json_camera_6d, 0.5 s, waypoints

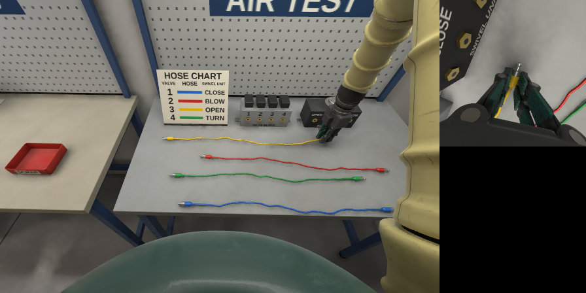R 449 -42 856, 0 63 77, 23 75 -62, 16. Base. Camera 1523, 0 -63 -77
{"arm": {"position": [0.449, -0.042, 0.856], "rotation": [0.973, -0.180, 0.147, 0.232, 0.752, -0.617], "gripper": 0.016}, "base": [0.000, 0.000, 0.000]}

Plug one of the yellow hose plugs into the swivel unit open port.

{"arm": {"position": [0.444, -0.051, 0.848], "rotation": [0.820, -0.443, 0.362, 0.572, 0.634, -0.520], "gripper": 0.007}, "base": [0.000, 0.000, 0.000]}
